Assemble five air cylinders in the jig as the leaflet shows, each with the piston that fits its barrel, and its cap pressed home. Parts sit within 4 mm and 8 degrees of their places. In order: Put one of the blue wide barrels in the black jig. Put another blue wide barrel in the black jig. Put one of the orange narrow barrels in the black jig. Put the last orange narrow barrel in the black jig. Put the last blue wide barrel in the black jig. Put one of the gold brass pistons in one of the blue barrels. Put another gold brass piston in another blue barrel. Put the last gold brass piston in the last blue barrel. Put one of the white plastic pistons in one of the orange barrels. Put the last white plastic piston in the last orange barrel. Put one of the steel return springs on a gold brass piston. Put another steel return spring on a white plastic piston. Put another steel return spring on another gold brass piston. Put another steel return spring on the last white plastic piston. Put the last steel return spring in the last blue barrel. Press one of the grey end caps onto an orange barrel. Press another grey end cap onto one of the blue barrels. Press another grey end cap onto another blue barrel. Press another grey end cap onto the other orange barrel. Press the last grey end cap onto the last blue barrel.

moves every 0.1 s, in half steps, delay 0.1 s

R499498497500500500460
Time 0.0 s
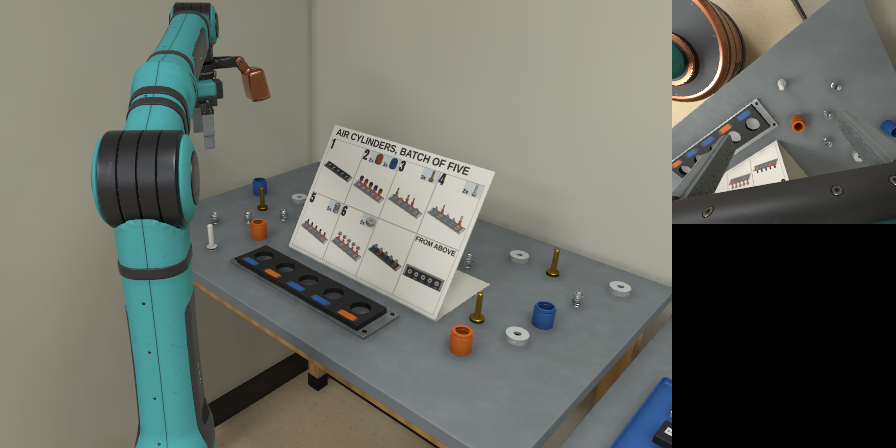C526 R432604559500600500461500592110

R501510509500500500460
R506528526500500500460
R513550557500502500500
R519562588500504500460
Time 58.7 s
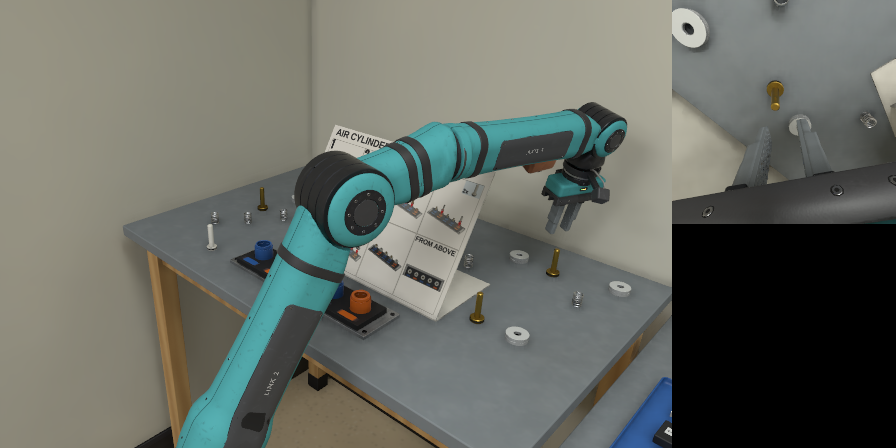C526 R620644533492598519408500462028

hold
R501504498
hold
hold
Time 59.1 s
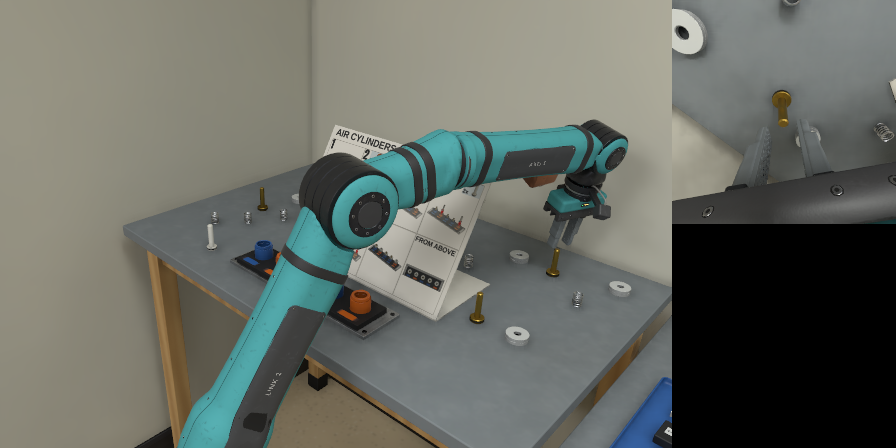C526 R621650533492598519408500462028

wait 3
R499496497
hold
hold
R496512499
R496528500
R497538501
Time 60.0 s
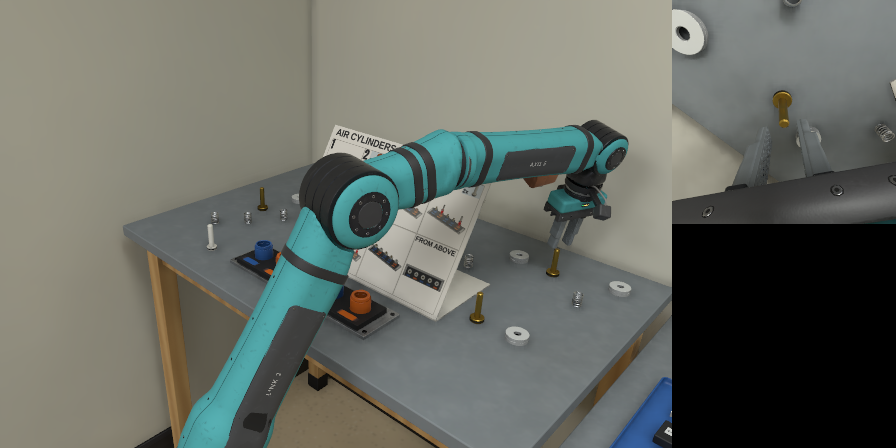C526 R621651533492598519408500462028

R498534499
R498522499
hold
hold
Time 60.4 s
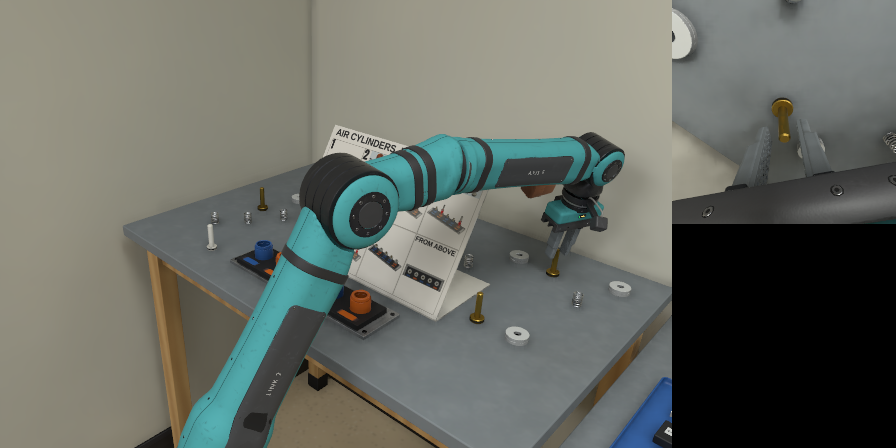C526 R621657533492598519408500462028

hold
R499496497500498500478
hold
hold
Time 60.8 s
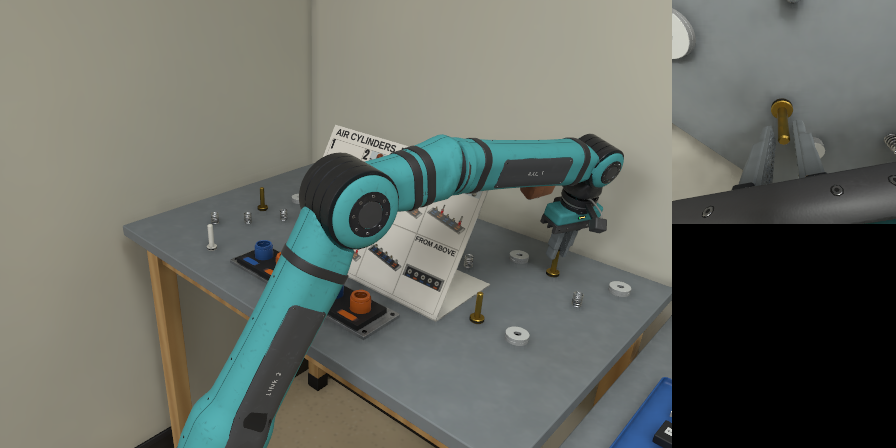C526 R621657533492598519408500461012

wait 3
R495474491502504501500
R489450485502510501500
R473428464506522500500
R458424446508534501500
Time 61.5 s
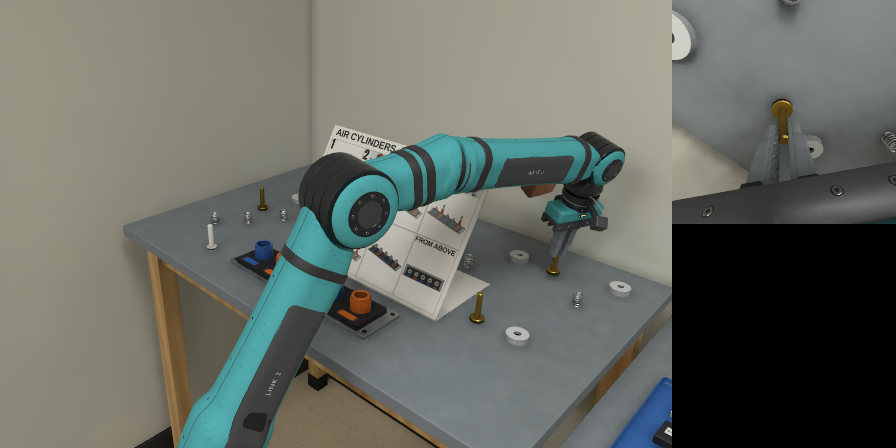C526 R621655532492598519407500463011

R445430431510544501500
R440440423510548503500
R441450421510548502500
R442458420510548501500
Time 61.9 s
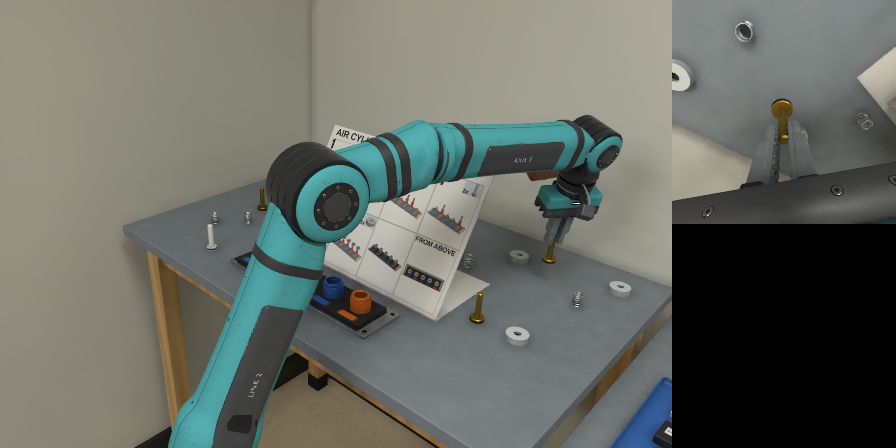C526 R613643522496597526401500485011

R438464421510546499500
R436470419508548498500
R433476424508548497500
R431480426508548499500
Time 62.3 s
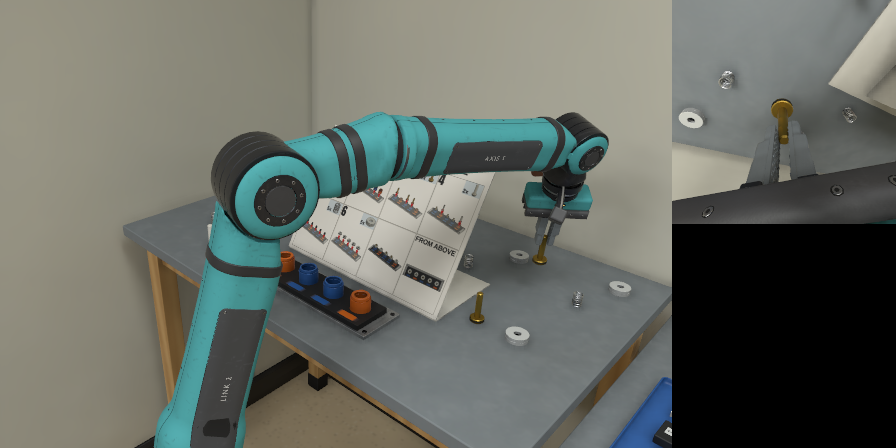C526 R603637509504595532401500513011

R428482433508548498500
R425484436508548498500
R423484442505548496500
R422486445505548496500
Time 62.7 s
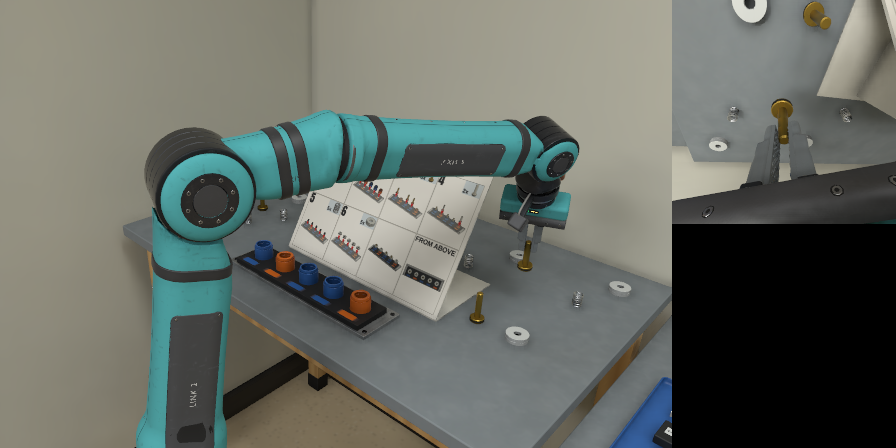C526 R591634498514593533408500540011

R420488447504548495500
R417490450505548497500
R408492455503548498500
R401494463501548499500
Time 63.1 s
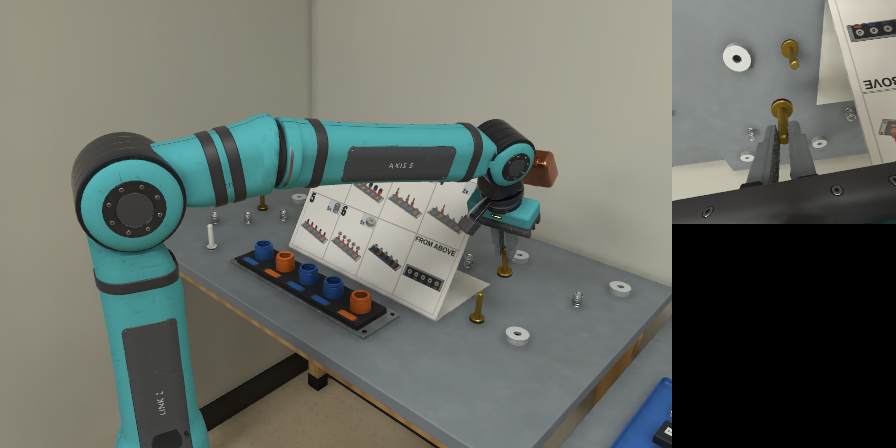C526 R578633488526592531424500565011

R388498479500548500500
R377500496497546503500
R368504515495542507500
R362508527495538509500
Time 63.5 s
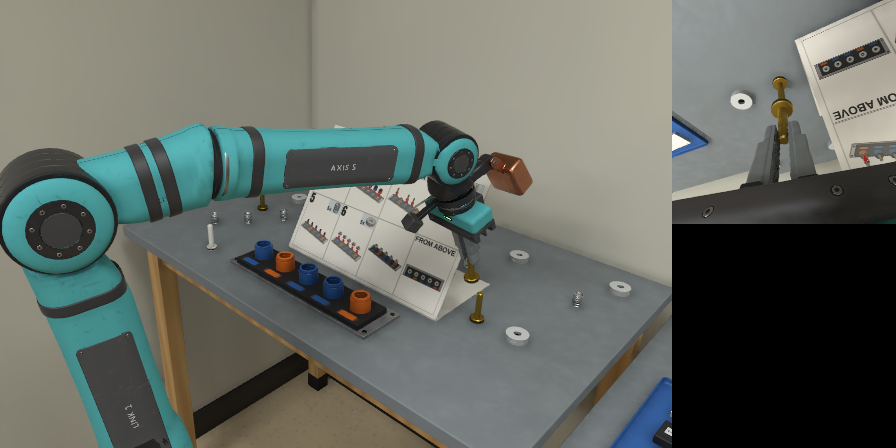C526 R560633484533591523445500583011

R361512538494534511500
R363516545494530513500
R362518551496528516500
R361518553496526518500
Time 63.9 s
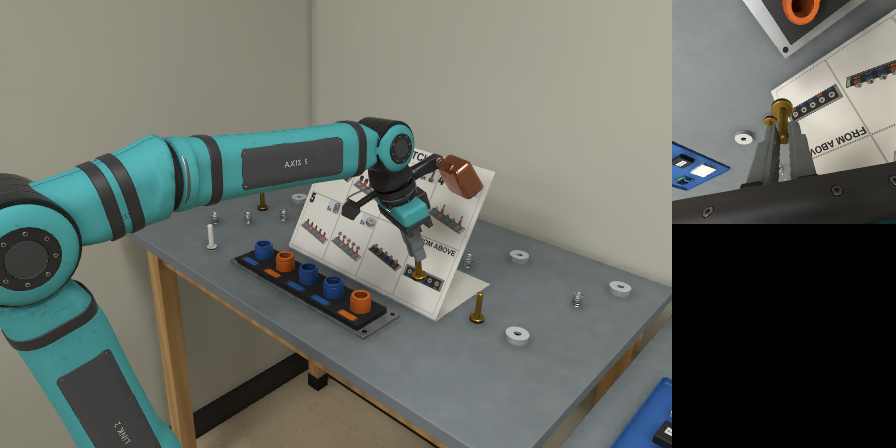C526 R537635490533594512464500593011

R360518554497526518500
R364518553495526517500
R385520548497522516500
R412522539498516512500
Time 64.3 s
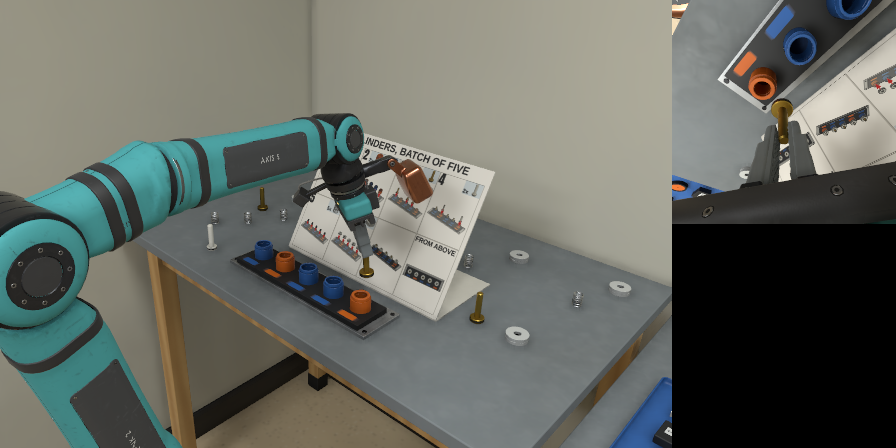C526 R514638498526596505479500598011

R448516523501508508500
R474508511501504506500
hold
hold
